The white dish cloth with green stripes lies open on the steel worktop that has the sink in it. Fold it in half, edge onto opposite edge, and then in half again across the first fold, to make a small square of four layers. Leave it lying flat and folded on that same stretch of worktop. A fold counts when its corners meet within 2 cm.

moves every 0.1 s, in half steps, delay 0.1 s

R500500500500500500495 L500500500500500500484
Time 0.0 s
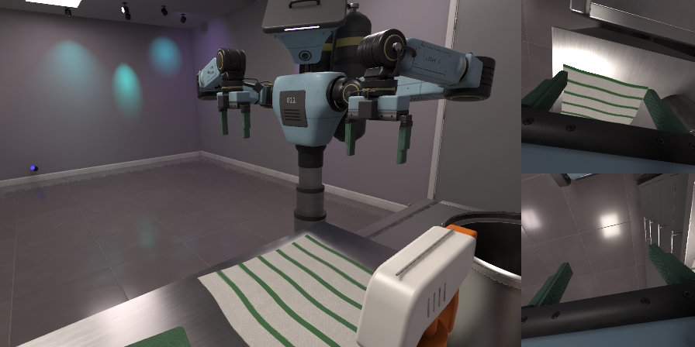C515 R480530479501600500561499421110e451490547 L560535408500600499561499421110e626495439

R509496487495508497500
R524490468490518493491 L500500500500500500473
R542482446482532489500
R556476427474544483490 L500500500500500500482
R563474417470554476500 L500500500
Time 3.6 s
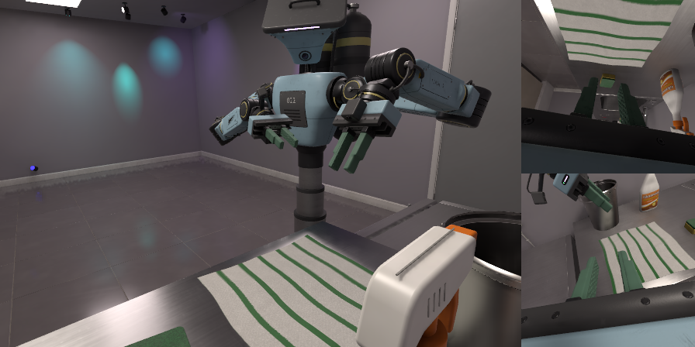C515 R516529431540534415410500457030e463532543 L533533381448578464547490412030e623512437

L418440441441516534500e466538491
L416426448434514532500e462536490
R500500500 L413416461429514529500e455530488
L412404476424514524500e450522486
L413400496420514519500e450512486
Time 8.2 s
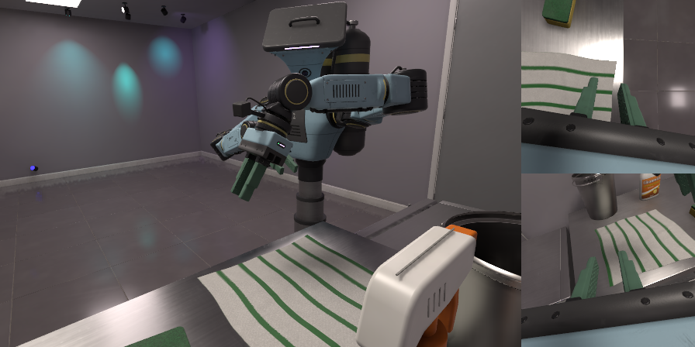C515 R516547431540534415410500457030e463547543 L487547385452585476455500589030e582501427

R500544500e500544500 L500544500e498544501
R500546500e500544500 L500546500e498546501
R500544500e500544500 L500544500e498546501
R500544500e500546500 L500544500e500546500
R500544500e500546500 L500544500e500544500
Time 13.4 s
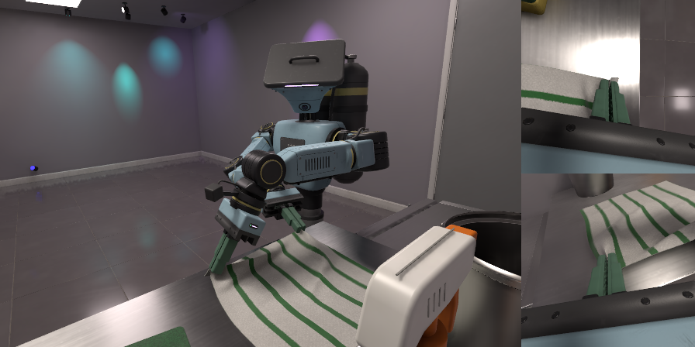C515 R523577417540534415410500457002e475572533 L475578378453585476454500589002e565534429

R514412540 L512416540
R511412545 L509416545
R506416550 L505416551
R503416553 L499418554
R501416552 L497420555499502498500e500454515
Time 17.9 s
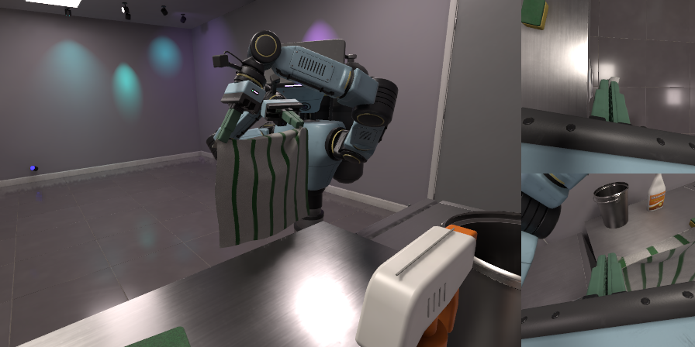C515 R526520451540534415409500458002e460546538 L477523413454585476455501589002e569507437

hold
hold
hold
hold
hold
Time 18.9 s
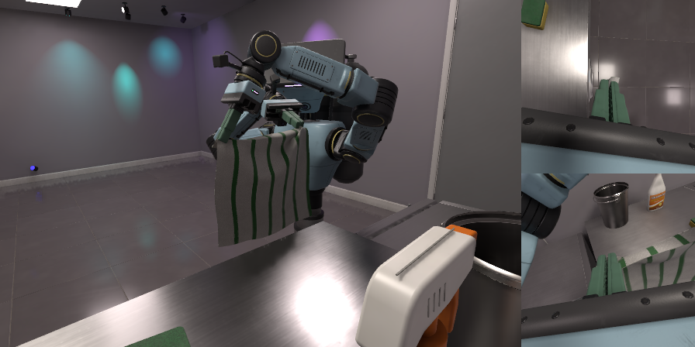C515 R526520450540534415409500458002e460546538 L477523413454585476455501589002e569507437

R524542455 L524542453
R537538441e534500475 L536536439501500502500
R549524431498498499500 L547522432
R552508428494498495500e537446477 L554508428e533512490
R554504430485494490500e532454482 L554506430
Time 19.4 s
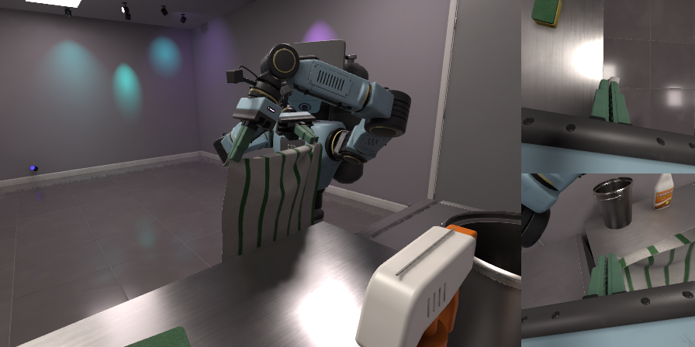C515 R535529436541533415410501457002e468548532 L486531398453585476454500589002e576514433

R548510436477490486500e531494485 L553512432
R541534448479490485500e530526483 L546534438
R529550462484492488500e522540489 L542552444
R513568481492494494500e508548498 L533570457
R501584498499496498500 L524584470
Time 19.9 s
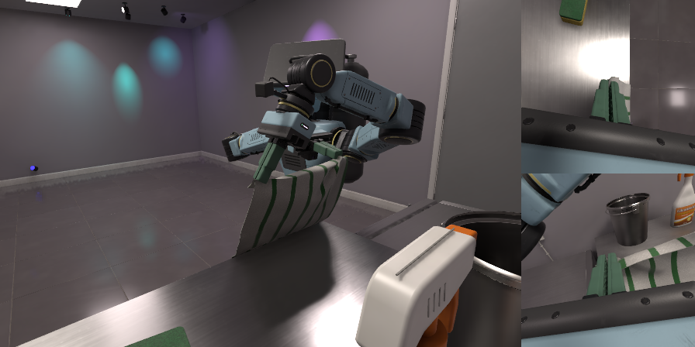C515 R546537422550515415413503450002e476547528 L499540382453585476454500589002e584519431

R491590511505500503500 L512588484
R487590520508502506500 L500586500
R483588528510504507500 L483582522
R476588532513506509500 L470580540
R475586535513508509500e476538524 L462574549
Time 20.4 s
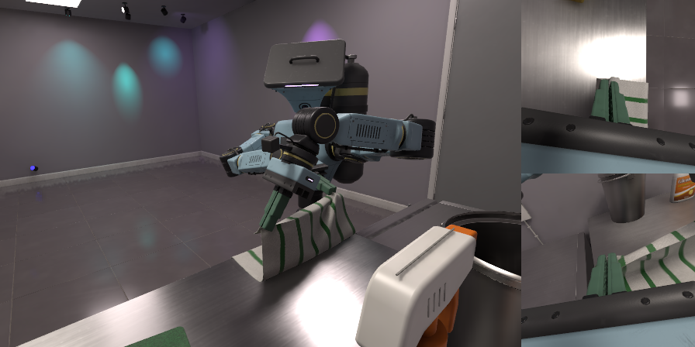C515 R542561426547523415412502452002e473562531 L498563382453585476454500589002e590529428

R477582534513508509500e478536525 L462572549
R481570528513506509500 L468560541
R485550519510504505500 L477544530
R493526510 L488524516
R497510505502502501500
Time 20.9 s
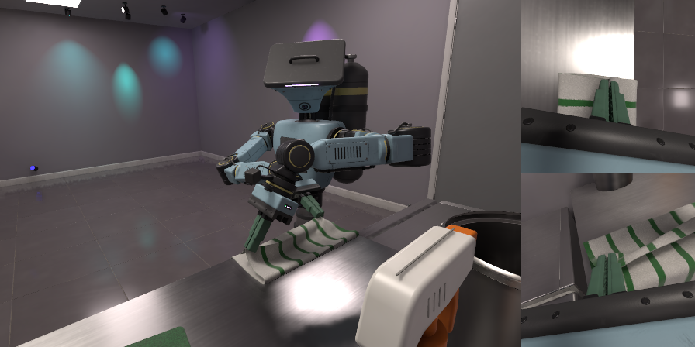C515 R537578433540534415410500457002e468571537 L490578392453585476454500589002e588533427

hold
R502498499500500500500
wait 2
R500500500
R499502502 L498502501
R492508509 L492510509
R488516516 L488518516
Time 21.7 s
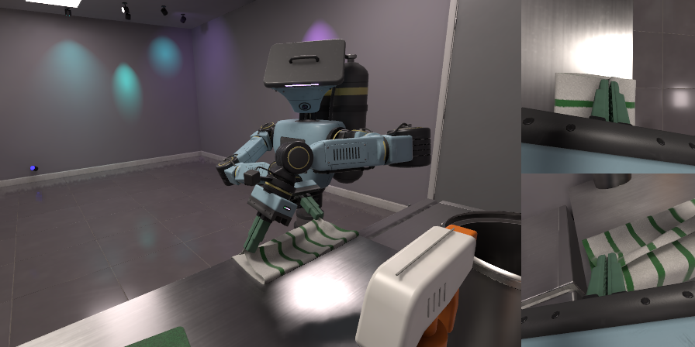C515 R537579434540534415409500458002e468572537 L490579392453585476454500589002e588533427

R490522515 L487526514
R495524510 L492528509
R499516502 L497520503
R498510501 L501510502
R500506500 L500504500
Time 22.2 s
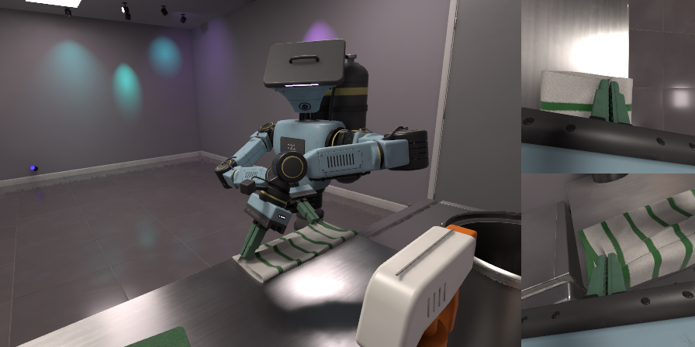C515 R535584436540534415409500458002e466576541 L488585395453585476454500589002e586535427

R501506502 L500506500
R500506500 L500506500
R500506500 L501506498
R506508492 L506508492
R512508484 L512508484
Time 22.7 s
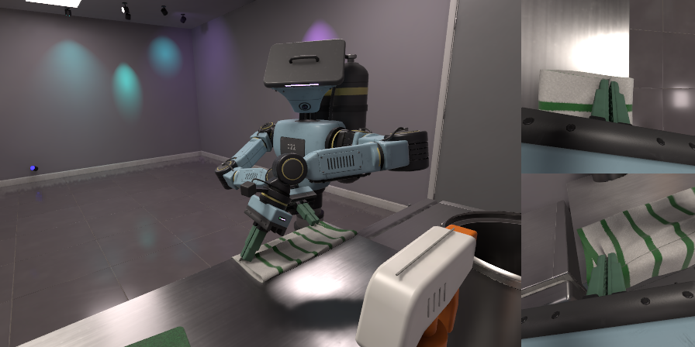C515 R535585436540534415409500458002e466577541 L488585395452585476454500589002e586535427

R518506476 L519508473
R521506471 L524508468
R522506469 L526508467
R524506468 L526508467
R523506470 L523508470
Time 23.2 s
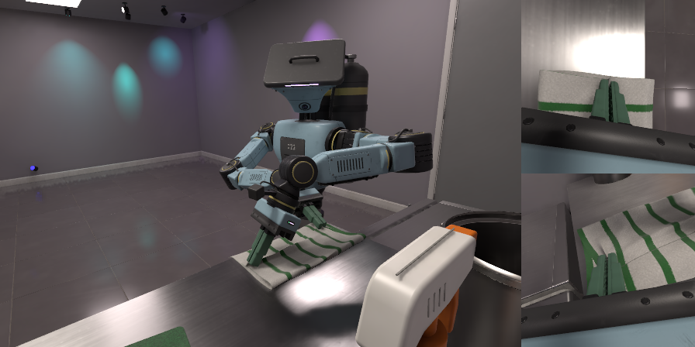C515 R539585431540534415409500458002e472576536 L492585389452584476454499589002e589536427

R517506474 L519508473
R513506481 L515508479
R511506486 L512508484
R506506492
R503506495
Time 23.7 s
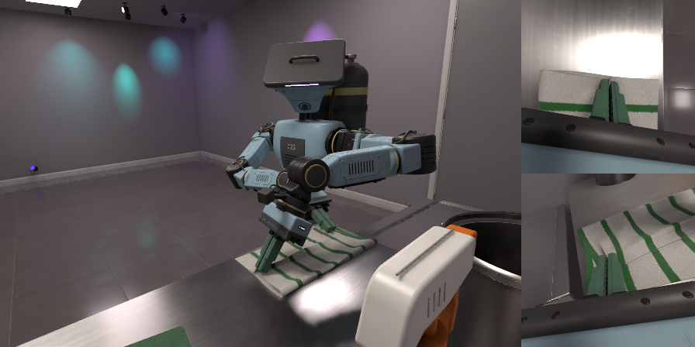C515 R543585425540534415409500458002e478574532 L497585384452584476454499589002e591537427

hold
hold
R498494499 L501496498
R498482501 L500482500
R495466506 L495462504499500498500
R495456510 L493450510
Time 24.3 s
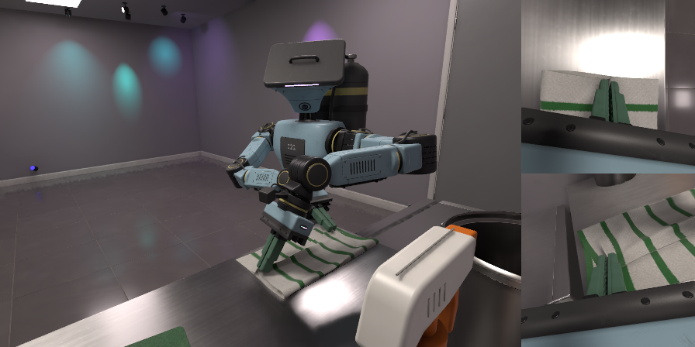C515 R543583425540534415409500458002e478573532 L497584383453585476454500589002e591537427

R489454514 L487450514
R486462517 L485462519
R483488522 L481490522
R483516522 L481516522
R490530515 L488532516
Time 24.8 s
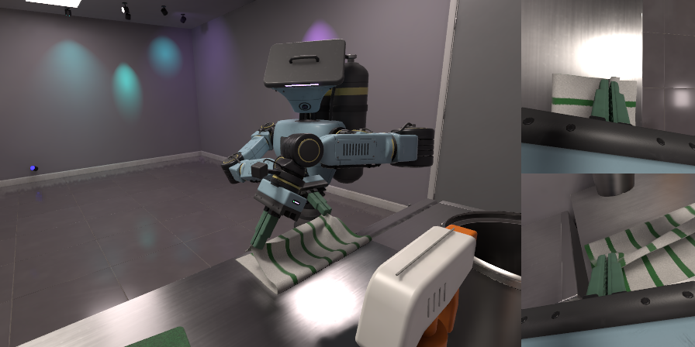C515 R540574429540534415409500458002e473569533 L494574388453585476454500589002e589533427

R494530508e490510509 L492530509
R499518504e495502504 L497518503500500500500
Re498500501
R500500500
L502500499
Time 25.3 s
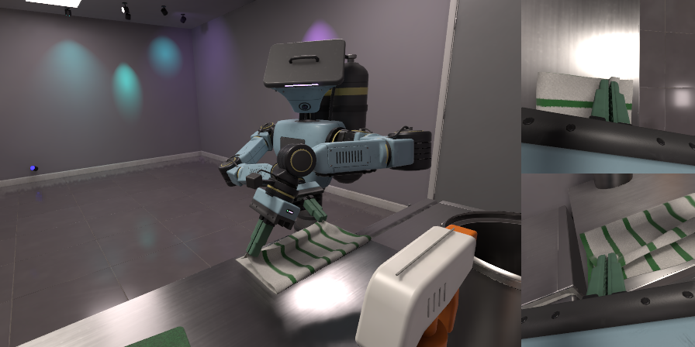C515 R539579431540534415409500458002e470572536 L492580390453585476454500589002e588535427

hold
hold
R502514501501498502500 L495514506
R504526501 L493528512501500502500
R502528501 L495530510
R501522502 L497522505
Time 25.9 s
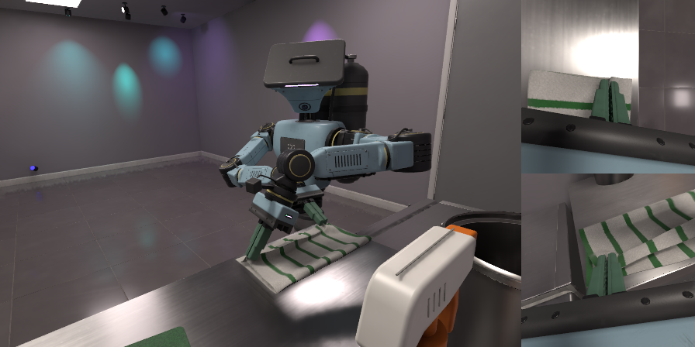C515 R539583431540535415410500457002e471573536 L491583392453585476454500589002e588536427

R501512504 L497512505
R506504505500500500510 L494504508500500500510
R510504505 L495502510
R512504505502500499511 L495502510500500500514
R512504505 L497502509
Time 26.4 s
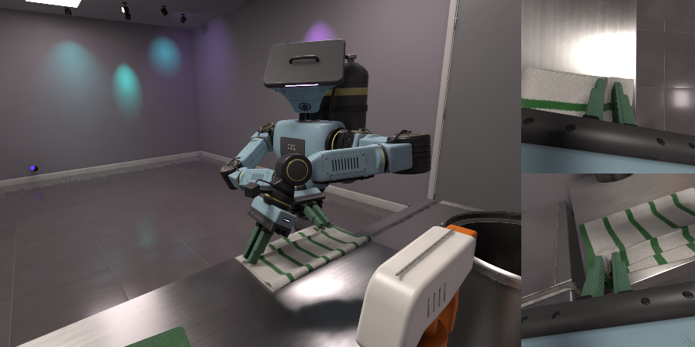C515 R540585432540534415410499457019e471576537 L490585394453585476454500589019e588537427

R509504503500500500511 L496502507500500500511e498494501
R507504504 L495502506e496490501
R505504503 Le498496501
L499502502
hold
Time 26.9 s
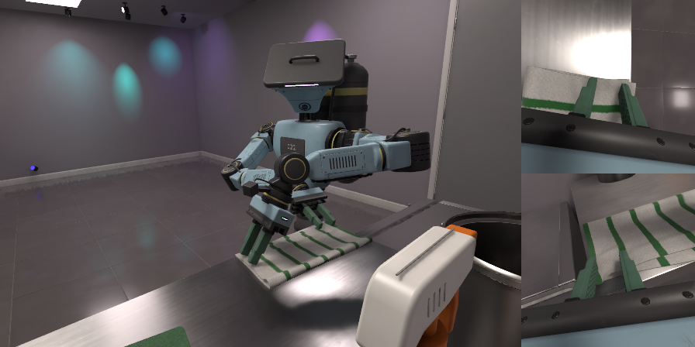C515 R542584433540534415410499457032e472577537 L489585395453585476454500589032e587536427

R502504501
L499502498
R502502501 L499498498
R502488499 L499482498
R502472499 L499466498500504500500
R498468499 L506462498499514498500
R493476496500500500503 L513472494499524496503
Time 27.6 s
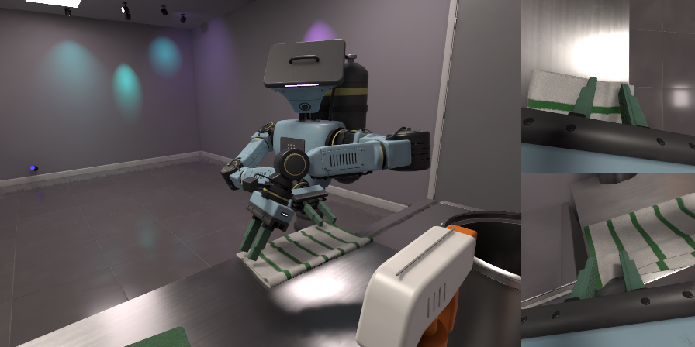C515 R542582433540534415410500457032e472576536 L489582395452585477455500589032e588535427

R490486495 L518484491499530496500
R490492495 L520492490498532494500
R488496495 L521494492498534494500
R488496493 L521494492500536494500
R488498493 L522496491500538494500
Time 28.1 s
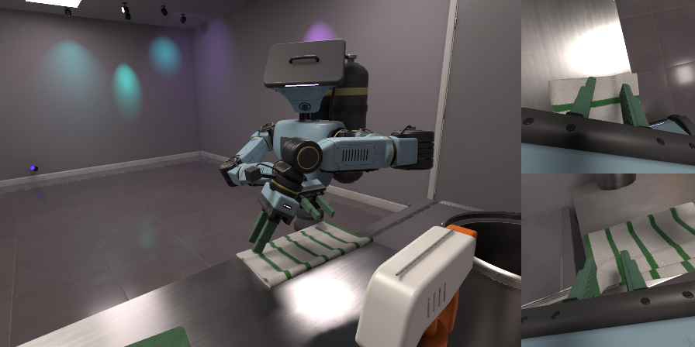C515 R540578432540534415410500457035e471572536 L494577393451587488481503598035e590535427

R490498495500500500503 L521496492499536496503
R490496495 L521496492499536496500
R490496495 L522494491498534494503
R490496495499500498500 L522494491498536494500
R490496495498500499503 L522494491498536494500
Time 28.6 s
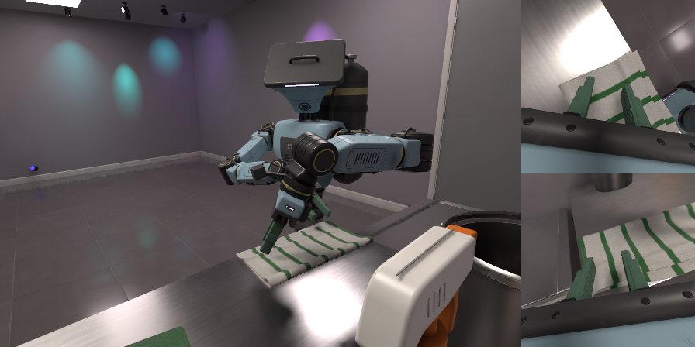C515 R537577430540534415410500457038e470571536 L500576391454589503514504599039e589536427

R490496495 L522496489500534494500
R488496495 L522496489500534494503
R490496495 L521494492498536494500
R490496495 L524494491498536494500
R490496493 L524496491498536494500
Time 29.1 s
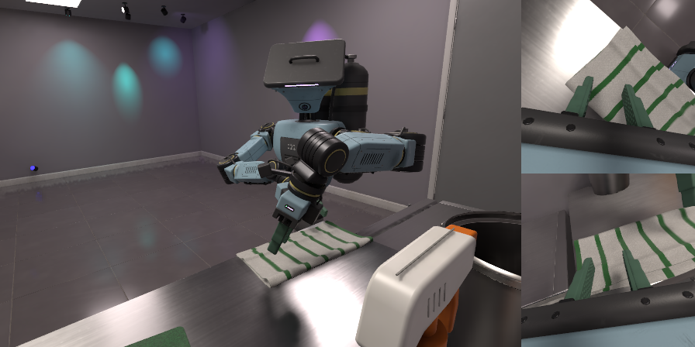C515 R534576429541533415410500457041e469570536 L506574388462591516546504589042e583536427

R485498490500500500503 L526498490498534494500
R473500479 L537500499498532494500e496492499
R460504464499500498500 L553506509499530496500e527494498
R448508451 L566512520499528496500
R439510443e509454483 L574514524499526496500
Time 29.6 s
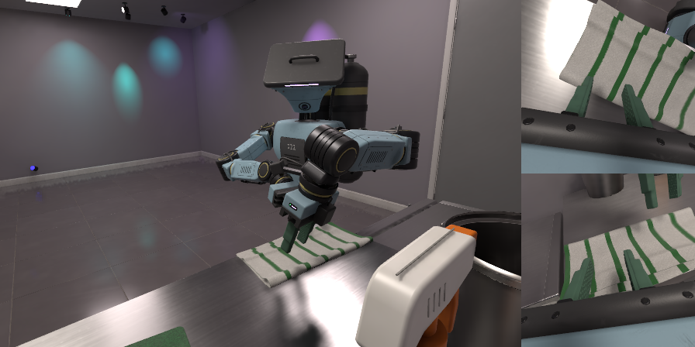C515 R528576424541533415410500457044e468566535 L515574388473593524571502570042e582534427

R444506450 L563512523501520496500
R456502463498502501500 L547508517501514496500
R478502481 L524504510499508498500
hold
hold
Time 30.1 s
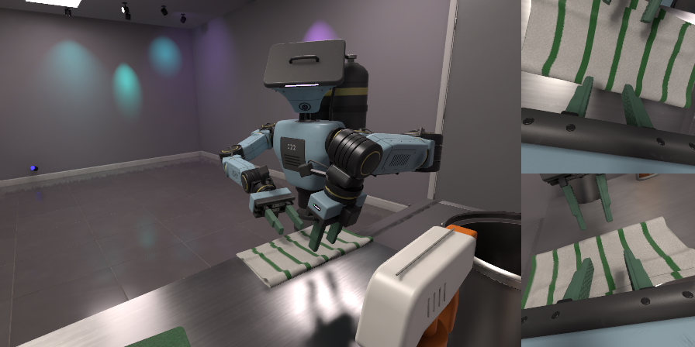C515 R516578413540532414410500457044e471560531 L529577393480594527582500558042e595536427

hold
hold
R502500499 L501502502499500498500
R506506507500502500500 L505512509490504493500
R510514514502504499500 L509522516479506485500
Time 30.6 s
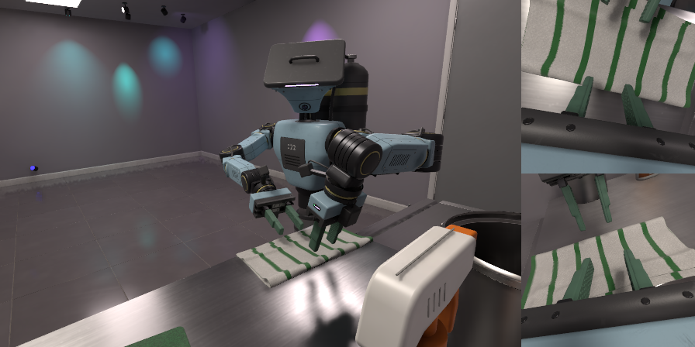C515 R516578413540532414409500458044e472560531 L529578393481595527582500557042e595536427

R513516517502506499500 L511526517473506481500
R513518515500506500500 L511528516476504482500
R507528510500504500500 L507534510486502489500
R503534503 L503538503495502497500
R502526499 L500528500
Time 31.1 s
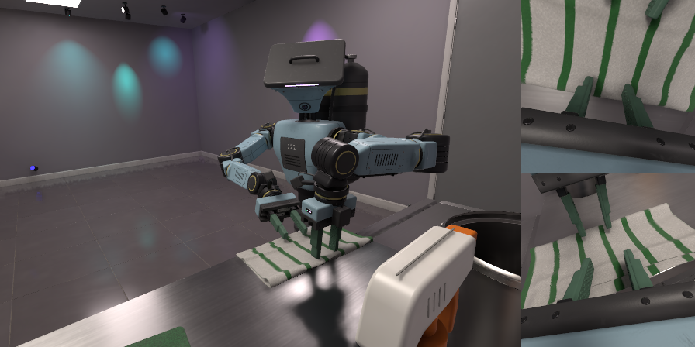C515 R519583416536533413408500462044e470563533 L532586397495599509584499554042e599537428

R500514500 L500514500
R500512500502500499497 L500512500
L500510500
R498510499 L500508500
hold
hold
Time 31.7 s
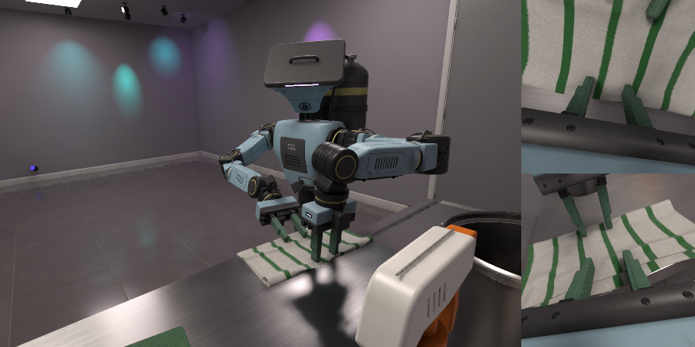C515 R519585416537531412408501461041e470565534 L532587397494599508584501554042e600538428

R498510499502500501490 L501508502501500498490
R498510501502500501490 L499508502501500498490
R496510501502500501490 L499508502504500499490
R496510501504500501490 L499508502504500499490
R497510503504500501490 L499508502502500499490
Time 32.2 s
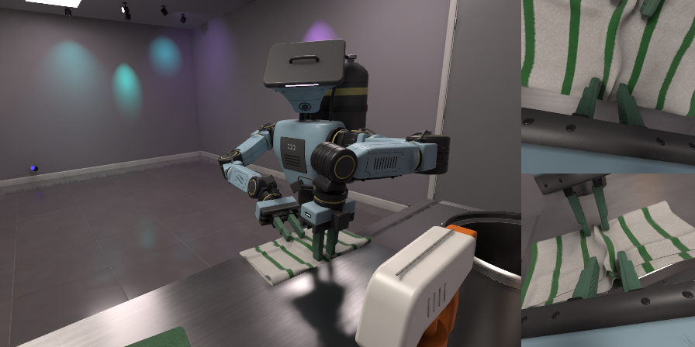C515 R519585417537531412408500461022e470566534 L531587397494599509584500554023e600538428

R497510503502500501490 L501508502502500499490
R497510503502500501491 L501508502502500499491
R496510501504500501494 L501508502501500498494
R494510502 L499508502
hold
